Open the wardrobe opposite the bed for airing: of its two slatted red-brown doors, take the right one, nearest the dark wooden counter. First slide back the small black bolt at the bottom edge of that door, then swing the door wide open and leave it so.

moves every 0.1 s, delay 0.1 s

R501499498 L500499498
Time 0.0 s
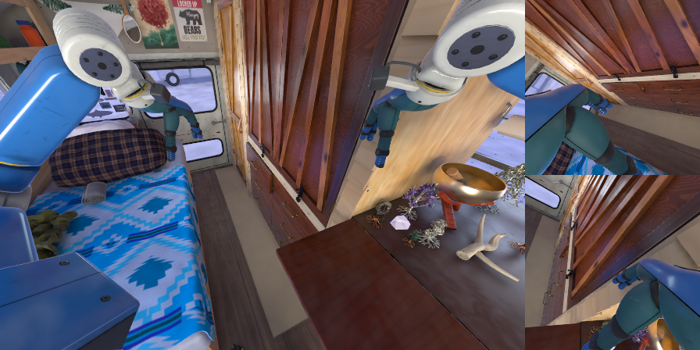C538 R557547337500600500522500598096t515488623i521606624m504606625e618529271 L450553350500600500478500402096t515512623i521394624m504394625e382553299 E513538

B496498506
B488494521
R500498497 L501497497 B477488538
B469483551
B467481556
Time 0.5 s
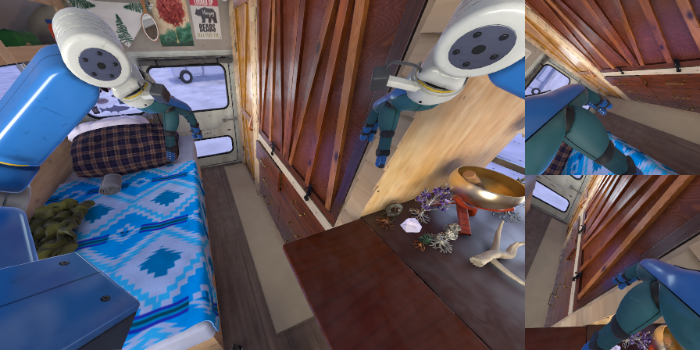C538 R557547336500600499521501598096t515488623i521606624m504606625e619529268 L450553349500600499478499402096t515512623i521394624m504394625e384553301 E513538

B469483553
B476487541
B487493522
B497500513
R500502507 B504509520
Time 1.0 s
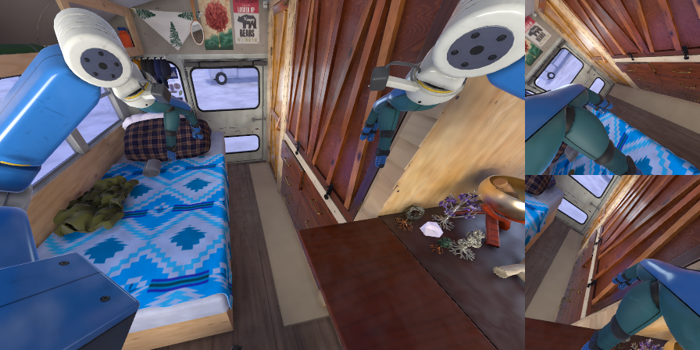C537 R557546338500600500522500598096t515488623i521606624m504606625e618529273 L450552351500600500478500402096t515512623i521394624m504394625e383553302 E513538

B507517535
B508523549
B509527560
B510529566
B509528566
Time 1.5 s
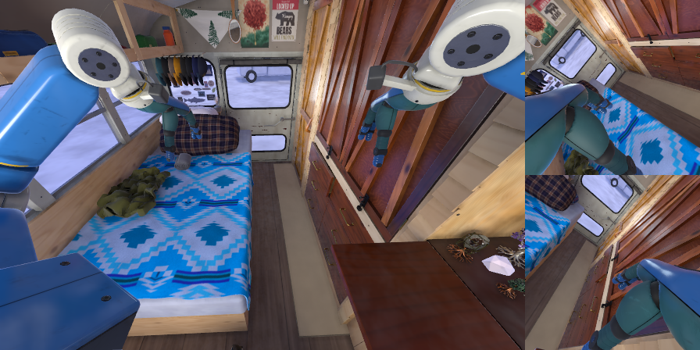C538 R556547337500600500521500598096t515488623i521606624m504606625e619529268 L449553350500600500479500402096t515512623i521394624m504394625e384553301 E513538

B508525560
B507521549
B506514534
B503506517
hold
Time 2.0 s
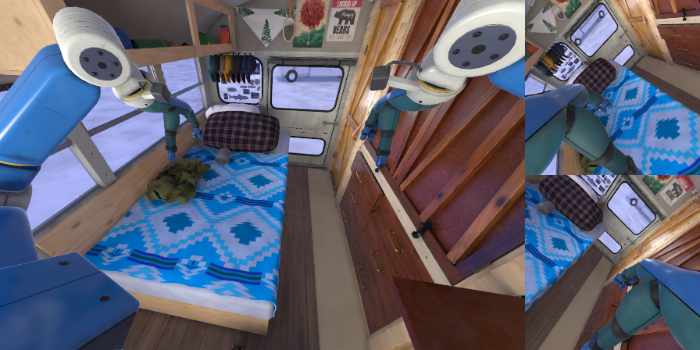C538 R558547337501600499522501598096t515488623i521606624m504606625e622529269 L451553350501600499478500402096t515512623i521394624m504394625e386553299 E513538

hold
L505497497
hold
hold
hold
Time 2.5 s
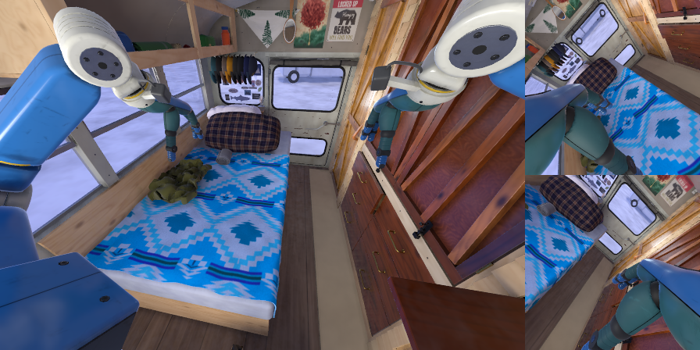C538 R557547337500600500522500598096t515488623i521606624m504606625e618529271 L450553350500600500478500402096t515512623i521394624m504394625e382553300 E513538

hold
hold
hold
hold
E499500
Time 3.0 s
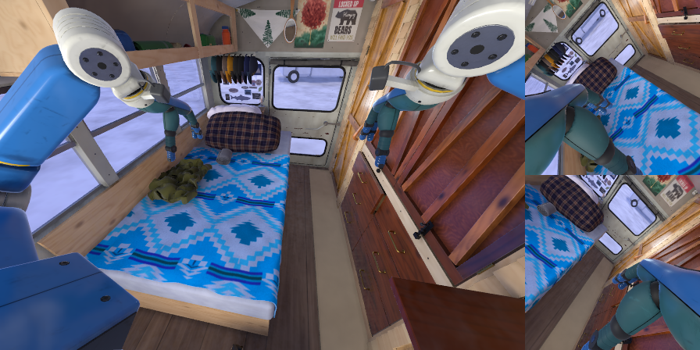C538 R557547337500600500522500598096t515488623i521606624m504606625e618529271 L450553350500600500478500402096t515512623i521394624m504394625e383553299 E513538

E486499
E459497
E425495
E399493
E390492
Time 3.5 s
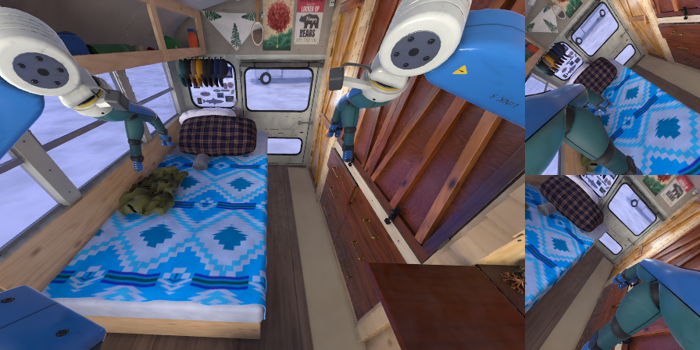C537 R536547346500600500502500600096t515488623i521606624m504606625e609529293 L428553338500600500498500400096t515512623i521394624m504394625e372553275 E502537

E402493
E432495
hold
hold
hold
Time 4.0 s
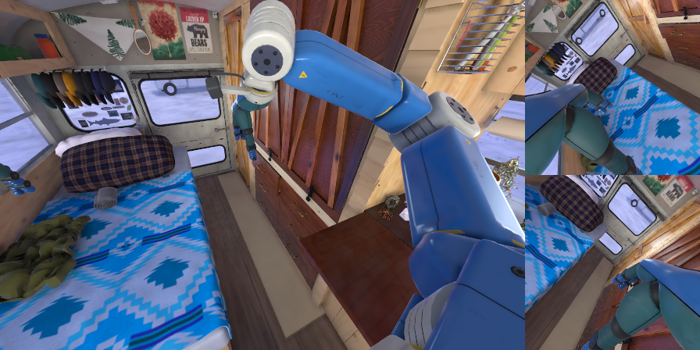C535 R486548351500600500462500593096t515488623i521606624m504606625e574530331 L391554301500600500538500407096t515512623i521394624m504394625e364554220 E478535

hold
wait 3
R500499499
R498502498497500503500
R493506496493501506500
R488510493489503510500e500507502
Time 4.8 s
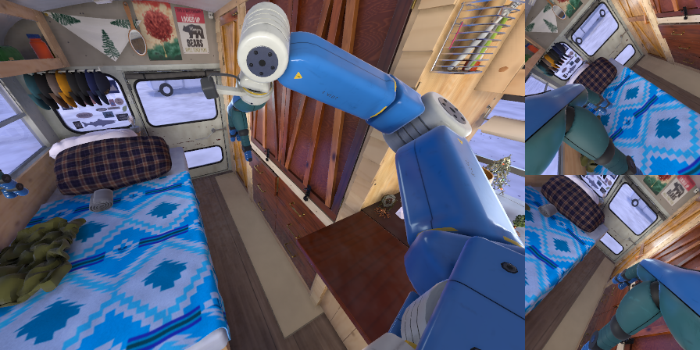C535 R484549350498600497461502592096t515488623i521606624m504606625e573530332 L390554300500600500539500408096t515512623i521394624m504394625e364554219 E478535

R482512491484504513500e500508502
R478514489479506517500e501512503
R474514486473508520500e502517504
R471512484467512524500e503520504
R469508485462515526500e504522503
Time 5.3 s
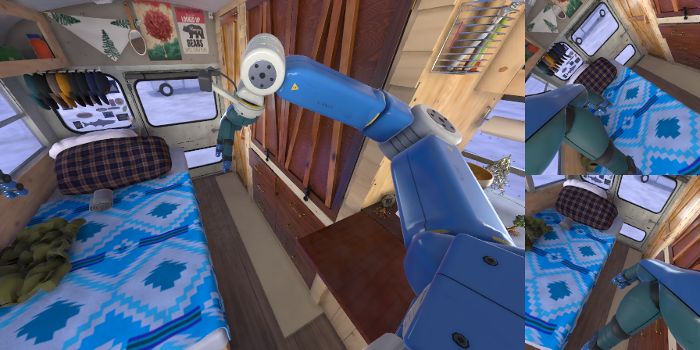C535 R472555344471589465467525591096t515488623i521606624m504606625e574535333 L390554300500600500539500408096t515512623i521394624m504394625e364554219 E478535

R468502489456519527500e504525503
R469496495450523528500e504527502
R471489505444527528500e505529501
R475486519438530527500e506531500
R482485536432533527500e506533499
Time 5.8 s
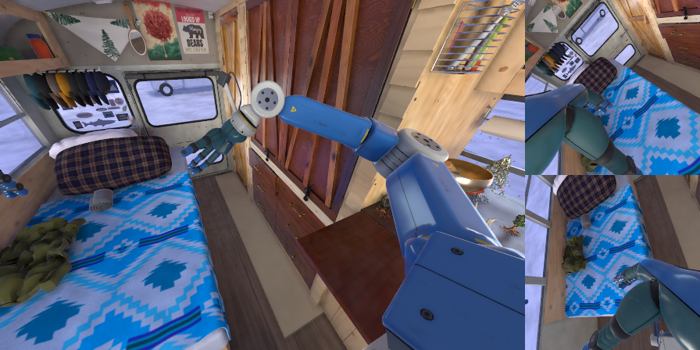C535 R455552341423519439473578557096t515488623i521606624m504606625e576547335 L390554300500600500539500408096t515512623i521394624m504394625e364554219 E478535

R492489554428535526500e507534497
R504500570426536525500e508534495
R515514583426537525500e508532494
R527533592426539525500e507532493
R538551595429540524500
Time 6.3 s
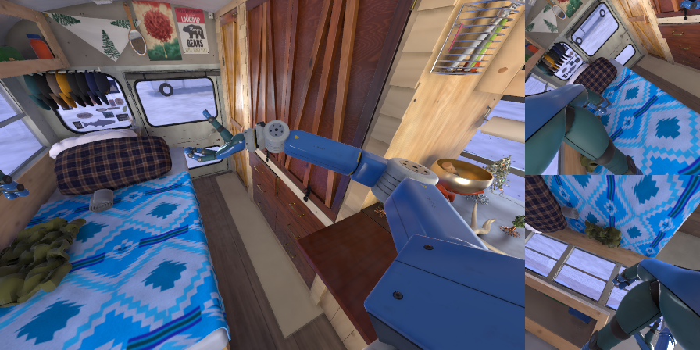C535 R453550376417449523444577471096t515488623i521606624m504606625e579563333 L390554300500600500539500408096t515512623i521394624m504394625e364554219 E478535

R547567589435541523500
R555580579442542522500
R561587566449543520500e500520495
R565589553457542517500e498516497
R568585539464542514500e496512498
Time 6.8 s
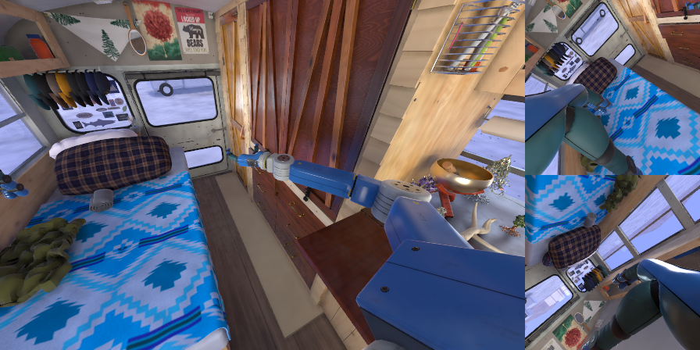C535 R481589420479497598403512480096t515488623i521606624m504606625e581576329 L390554300500600500539500408096t515512623i521394624m504394625e364554219 E478535

R568580527471541512500e495511499
R566571516478539509500e494509500
R564563508483536507500e494508500
R560551501487533505500e494506500
R555543496490530504500e494506500
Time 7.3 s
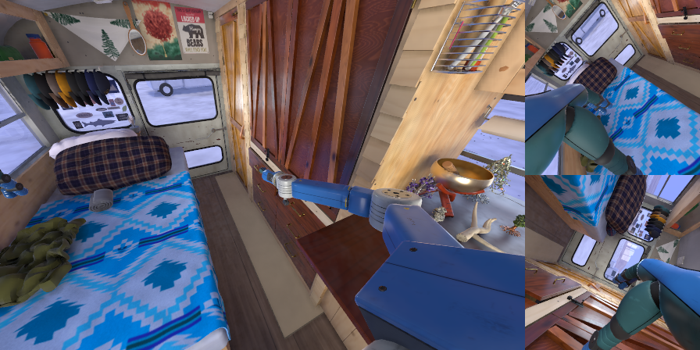C535 R516628430539540583410498544096t515488623i521606624m504606625e580581328 L390554300500600500539500408096t515512623i521394624m504394625e364554219 E478535

R547534493493526503500e494505501
R540526492496523502500e495505501
R531519492498518501500e495504501
R523513493498513500500e496503501
R515507495499508500500e497502501
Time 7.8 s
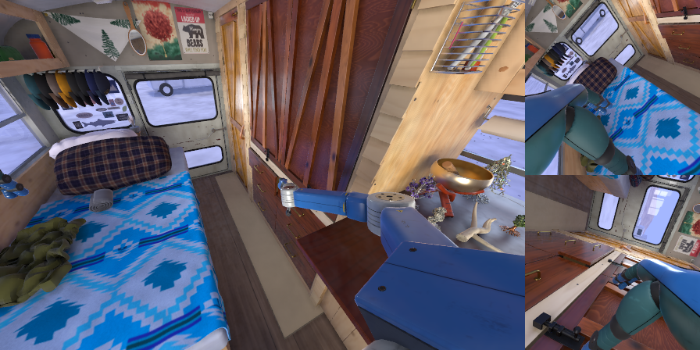C535 R538644426565549557434500575096t515488623i521606624m504606625e578584328 L390554300500600500539500408096t515512623i521394624m504394625e364554219 E478535

hold
R502499499
hold
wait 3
R500498498500501500500
R500497498
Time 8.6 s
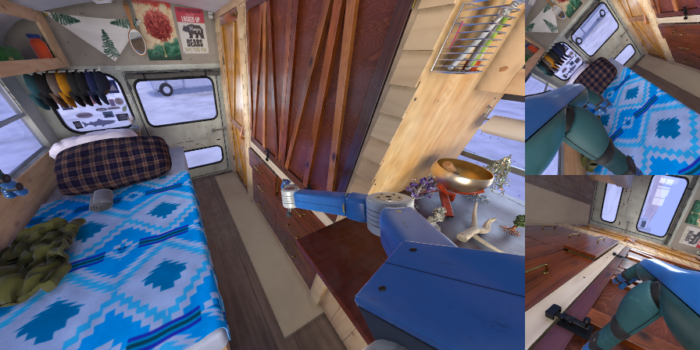C535 R540645426568550554438500578096t515488623i521606624m504606625e578584328 L390554300500600500539500408096t515512623i521394624m504394625e364554219 E478535

R500497498500500500500
hold
hold
R502499500t500501500i500499500m500499500
R507503504t500511501i500488501m500488500
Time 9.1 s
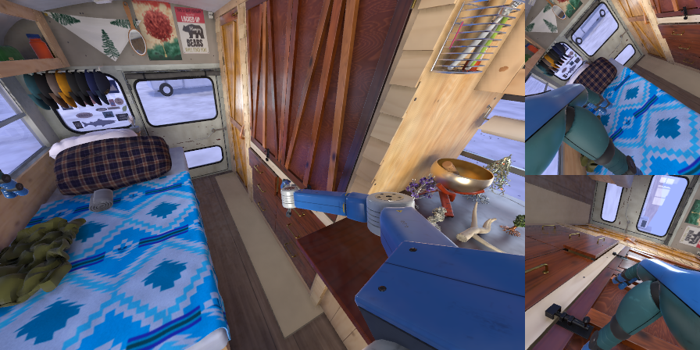C535 R540644425568550554438500579096t515488623i521606624m504606625e578584328 L390554300500600500539500408096t515512623i521394624m504394625e364554219 E478535

R513508508t500512501i500486501
R519512512t500514501i500487500m500488500
R522512515t500513500i500488500m500488500
R521512515t500512500i500488500m500488500
R517511512t500512500i500488500m500488500
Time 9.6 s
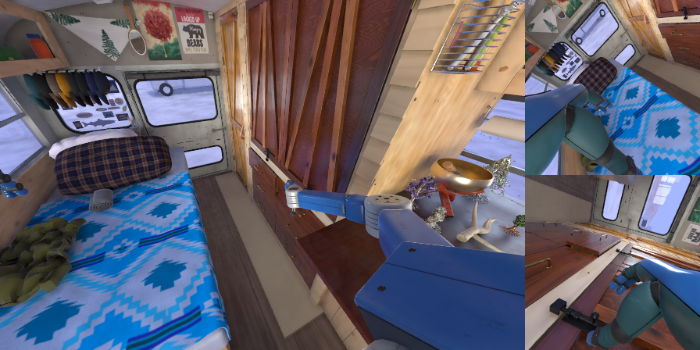C535 R547649430569550553438500579070t515504625i521588625m504591625e577586328 L390554300500600500539500408096t515512623i521394624m504394625e364554219 E478535

R513508509t500511500i500488500m500488500
R511504506t500510500i500488500m500488500
R506501502t500509500i500495500m500488500
Rt500508500i500495500m500495500
R500499499t500503500m500496500
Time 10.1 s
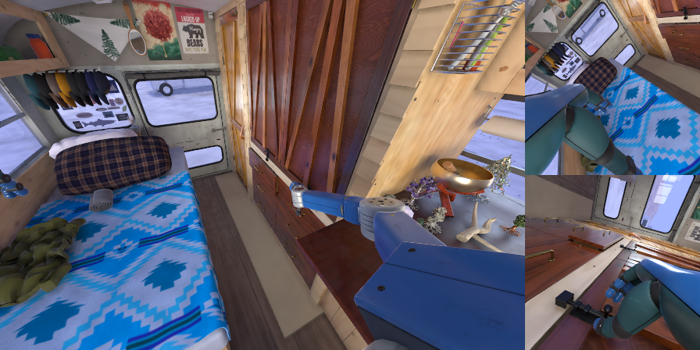C535 R553653435568550553438500579035t515521625i521570625m504571625e575588328 L390554300500600500539500408096t515512623i521394624m504394625e364554219 E478535

Ri500499500m500499500
Rt500506498i500495499m500496499
Rt500505500i500495500m500495500
Rm500495500
Rt500502500i500496500m500496500
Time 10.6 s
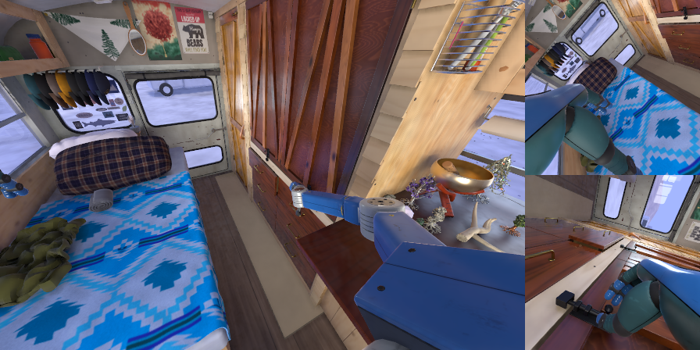C535 R553653435568550553438500579022t515528624i521565625m504565625e574588328 L390554300500600500539500408096t515512623i521394624m504394625e364554219 E478535

Rt500504500i500495500m500495500
Ri500495500m500495500
Rt500503500i500495500m500495500
Rt500504500
Rt500504500
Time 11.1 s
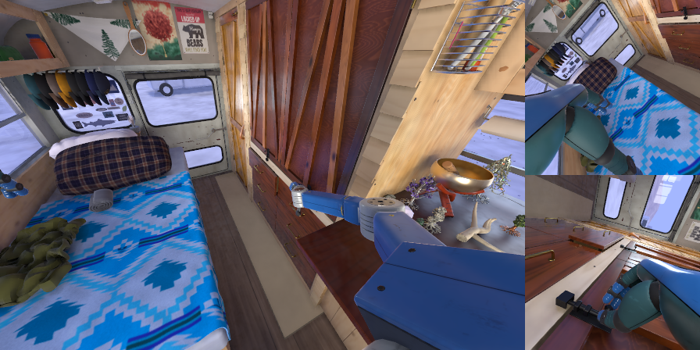C535 R553653435568550553438500579011t516532624i521558625m504558625e574588328 L390554300500600500539500408096t515512623i521394624m504394625e364554219 E478535

Rt500502499
Rt500506498i500495498m500497499
Rt501511496i499492497m500496498
Rt501512496m500496498
R500496499m500495498
R500493499
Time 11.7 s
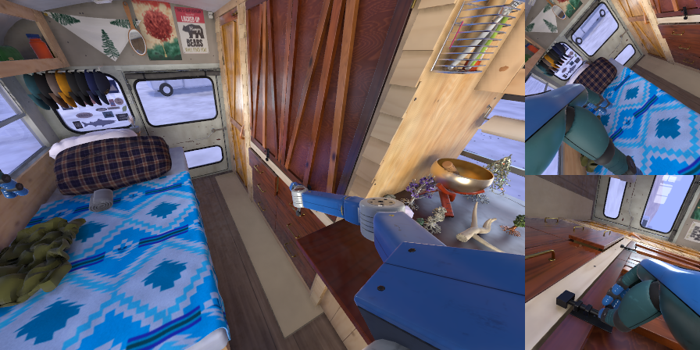C535 R553653435568550553438500579006t516535624i520554624m504556625e574588328 L390554300500600500539500408096t515512623i521394624m504394625e364554219 E478535

R500489499t500511497
R499486499
R500484499
R500483499
R500485499
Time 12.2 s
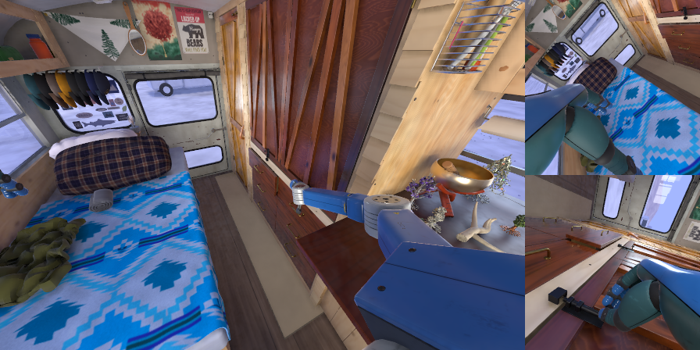C535 R553649435568550553438500579005t516535624i520554624m504556625e576586328 L390554300500600500539500408096t515512623i521394624m504394625e364554219 E478535

R500487499
R500491499
hold
hold
R500494499
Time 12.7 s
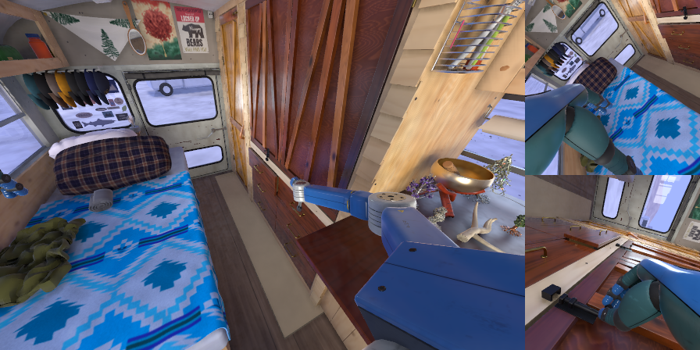C535 R553646434568550553438501579005t516535624i521554625m504556625e578584327 L390554300500600500539500408096t515512623i521394624m504394625e364554218 E478535

hold
R499494499t499508497i500496498m501496498
R496492497t499503499i500499499m500499499
R491488494t499499500i500501500m500502500e499493503
R485479493501501499500t499497500i500503500m500504500
R483473492502503497500t500496500i500504500m500506501
R483466495503504495500t500484500i500518501m500518500
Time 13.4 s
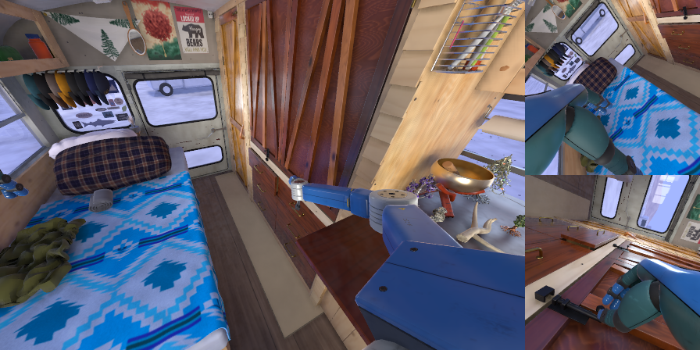C535 R550642434569549554439500579009t516533624i521556624m504557625e578581328 L390554300500600500539500408096t515512623i521394624m504394625e364554218 E478535

R484459500504505493500t499479500i500524501m500517500
R488451506505506491500t499484500m500516500
R492447509506507490500i500510500m500511500
R499445513506508490500t500497500i500504500
R505447516506508489500m500503500e480482511
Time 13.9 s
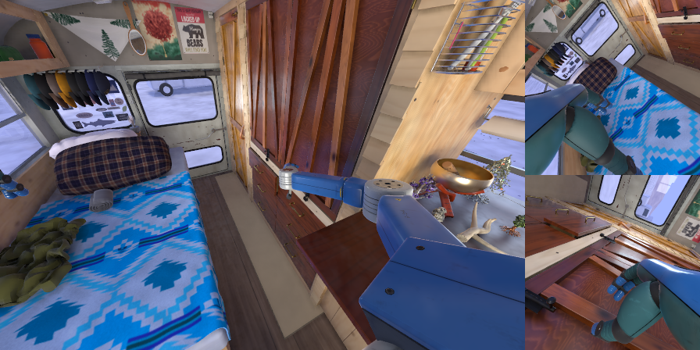C535 R544621435579536550446501584052t515513624i521581626m504579625e574576332 L390554300500600500539500408096t515512623i521394624m504394625e364554219 E478535

R513453519507508489500
R519460521507507490500
R524473520504504494500
R525482517
R523490511
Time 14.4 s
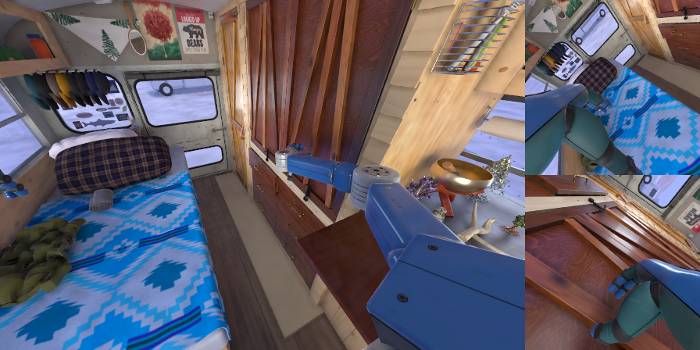C535 R551599444589518543456500590056t515511624i521582626m504582625e567569336 L390554300500600500539500408096t515512623i521394624m504394625e364554219 E478535

R518494507
R510498503
hold
hold
hold
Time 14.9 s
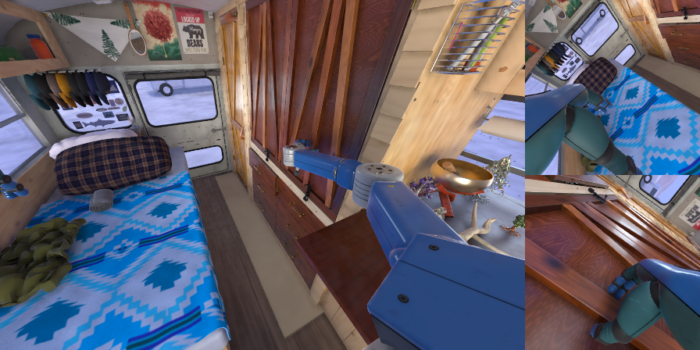C535 R557597448588518543456500590056t515511624i521582626m504582625e568568336 L390554300500600500539500408096t515512623i521394624m504394625e364554219 E478535

hold
Rm500501500
hold
R503499499
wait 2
Rt500512500i500488500m500489501
hold
Rt500512500i500488500m500488500
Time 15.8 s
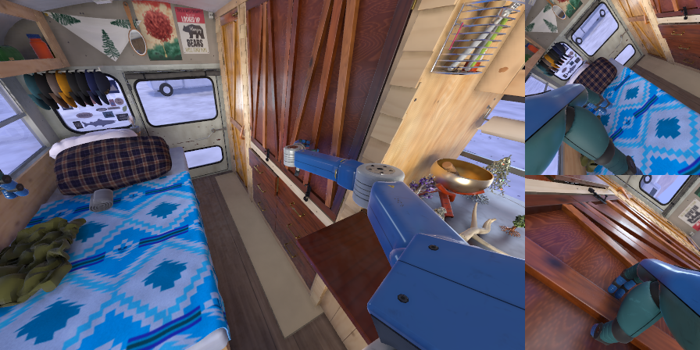C535 R558597448588518543456500590052t515513624i521580626m504581625e568568336 L390554300500600500539500408096t515512623i521394624m504394625e364554219 E478535

Ri500493500m500489500
Rt500497500i500498500m500494500
Rt500505498i500494498m500498499
Rt502521495i500486496m500495497
R504499498500501500500t503534489i499479493m500491496
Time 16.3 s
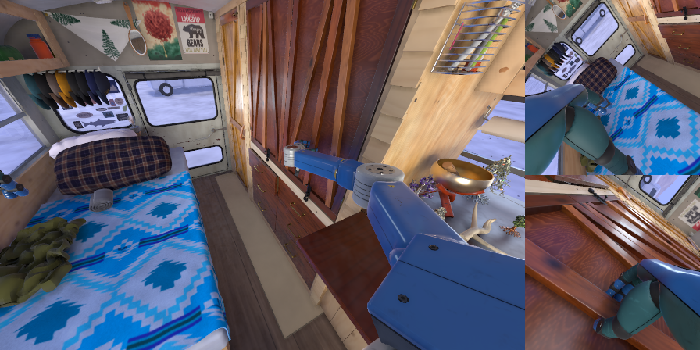C535 R558597448588518543456500590035t515519625i521569626m504570626e569568336 L390554300500600500539500408096t515512623i521394624m504394625e365554219 E478535

R501499497500500500500t504537487i499477492m501489496
R497499495500497500500i499475491m501488496
R491499492500494500500
R485499488500492500500
R478499483500489500500
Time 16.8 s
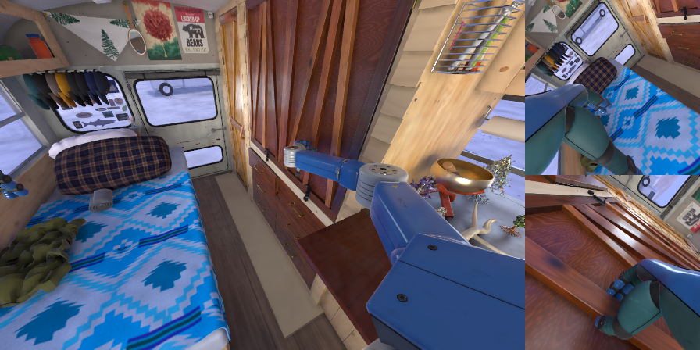C535 R557597447587517546453500588032t515523624i521569626m504570625e570568335 L390554300500600500539500408096t515512623i521394624m504394625e364554218 E478535

R473499479500486500500e519494494
R470499474500484500500
R470499470500482500500
R471499467500481500500
R474499466499480500500
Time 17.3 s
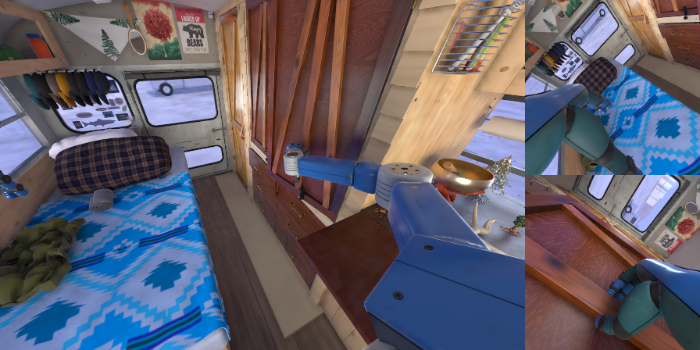C535 R544597439574517565434500575032t515523624i522570626m505570625e581565331 L390554300500600500539500408096t515512623i521394624m504394625e364554218 E478535

R477499464499480500500
R479499463500481500500
R481499461500481500500
R484499460500481500500
R487499458500480500500
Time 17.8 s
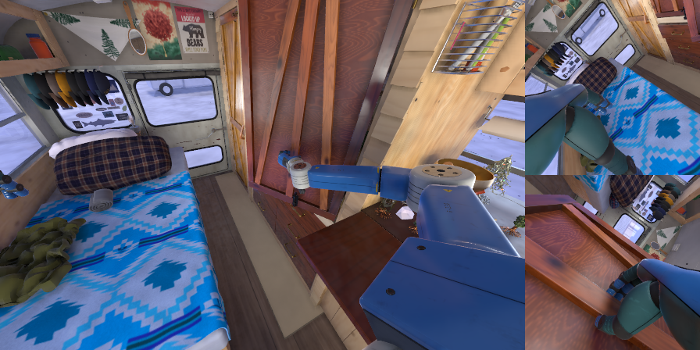C535 R531597424548517586413500549032t515523624i522570626m505570625e594561324 L390554300500600500539500408096t515512623i521394624m504394625e365554218 E478535

R490499458500480500500e524486480
R493498457500480500500
R496498456500481500500
R499498456500481500500
R501498456500481500500
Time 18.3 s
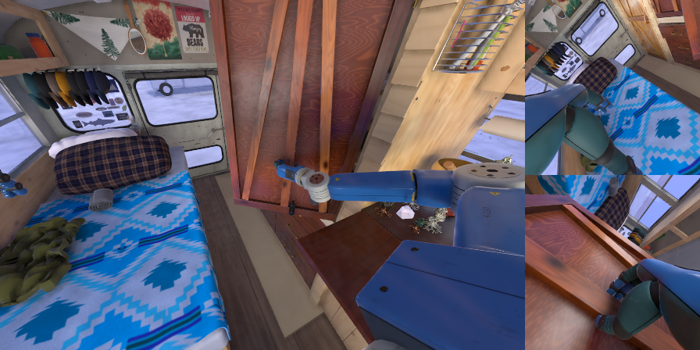C535 R524596404517517597401500517032t516524624i522570626m505570625e607555314 L390553300500600500539500408096t515512623i521394624m504394625e365553219 E478535

R504498457500481500500
R507498457500481500500
R510498460500482500500
R512498464500483500500
R512499470500486500500
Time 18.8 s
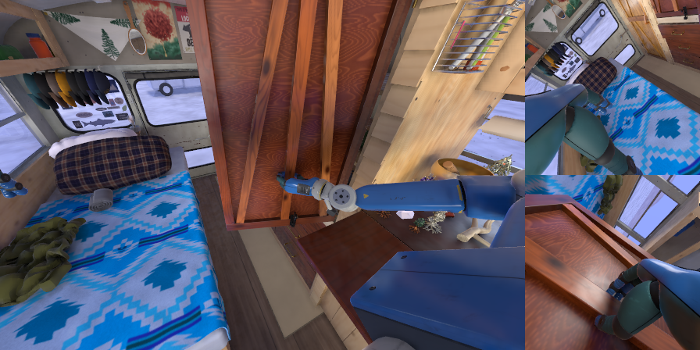C535 R523596384485517597401500484032t516524624i522570626m505570625e616547300 L390553300501600500539500408096t515512623i521394624m504394625e365553219 E478535

R512499475500488500500
R511499481500491500500
R509499486500493500500
R507499492500496500500
hold
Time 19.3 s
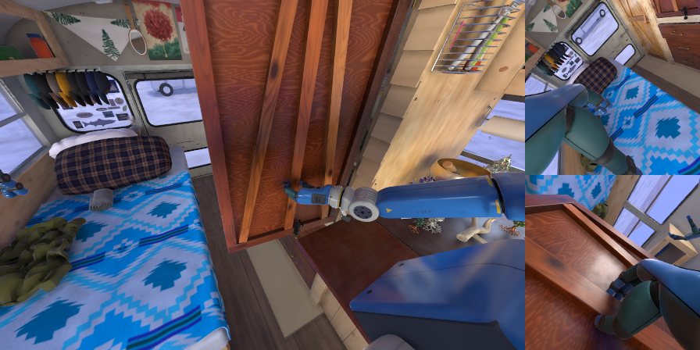C535 R526596373466517592406500465032t516524624i522570626m505570625e618538294 L390554300500600500539500408096t515512623i521394624m504394625e365554219 E478535

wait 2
R504499500t501517496i499486497m500493498
R504499499t500501500i500500501m500499500
Rt500498500i500502500m500502500
R504499498t500496500i500503500m500504500
R505499496t500490500i500509499m500509500
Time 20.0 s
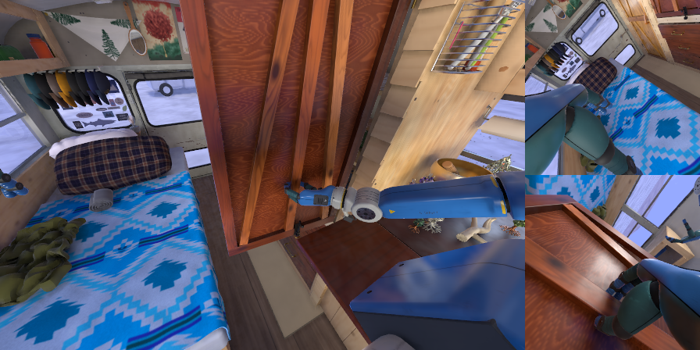C535 R527596372464517592407500464035t516522624i522572627m505573626e618537293 L390553300500600500539500408096t515512623i521394624m504394625e365554219 E478535

R505499492t500482500i499519498m500517499
R506499484500499500500i499518498m500517499
R507499477500497500500t500491500i499509499m499508499
R506499468500492500500i500500501
R503499463500488500500i500497501m500498500
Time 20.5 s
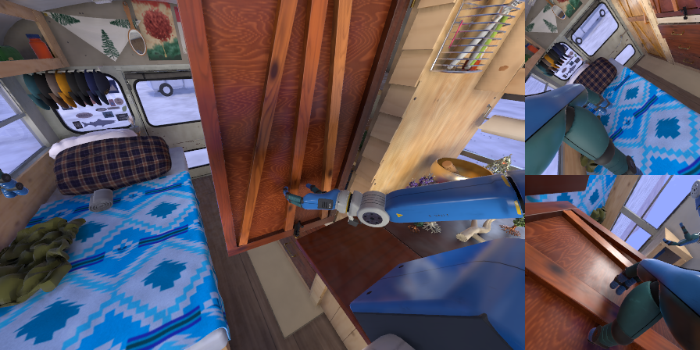C535 R529597366463517591407500462072t516505624i521592625m504591625e617533290 L390553300500600500539500408096t515512623i521394624m504394625e364554219 E478535

R501498462500485500500
R501498465500485500500
R501498473500486500500
R501499480500489500500
R501499489501493500500
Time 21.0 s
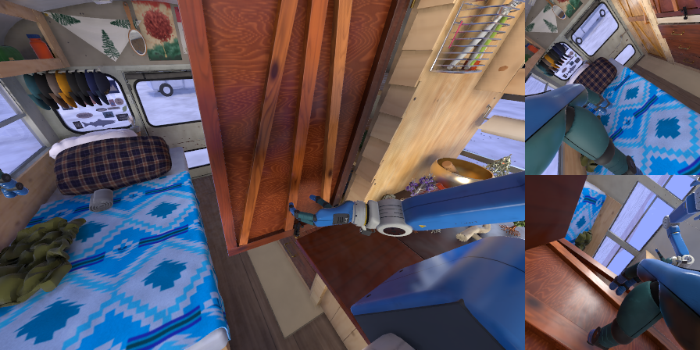C535 R529596349444518581418500443071t516504624i521589626m504590625e615524286 L390553300500600500539500408096t515512623i521394624m504394625e364554219 E478535

hold
hold
hold
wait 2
R499498499
hold
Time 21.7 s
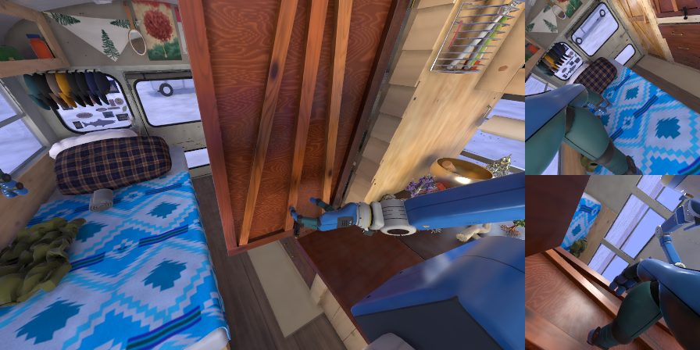C535 R529596347439517577422501438071t516504624i521589626m504590625e615523286 L390553300500600500539500408096t515512623i521394624m504394625e364554219 E478535

R499498499
hold
hold
hold
hold
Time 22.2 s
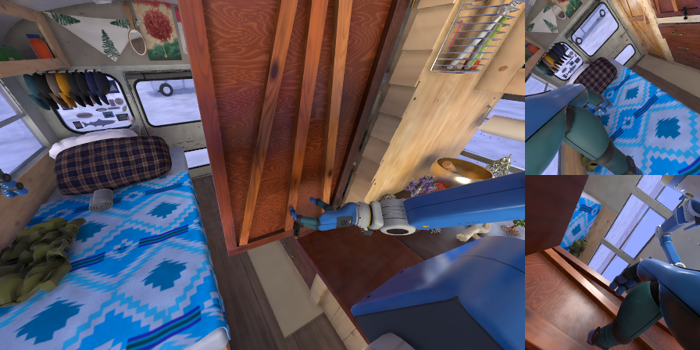C535 R529596347439517577422501438071t516504624i521589626m504590625e615523286 L390553300500600500539500408096t515512623i521394624m504394625e364554219 E478535

hold
hold
hold
hold
hold
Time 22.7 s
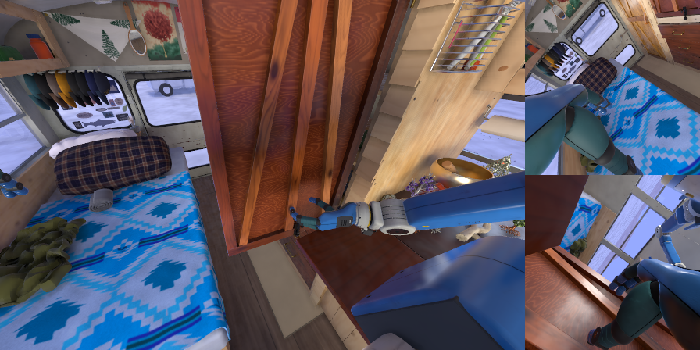C535 R529596347439517577422501438071t516504624i521589626m504590625e615523286 L390553300500600500539500408096t515512623i521394624m504394625e364554219 E478535

done
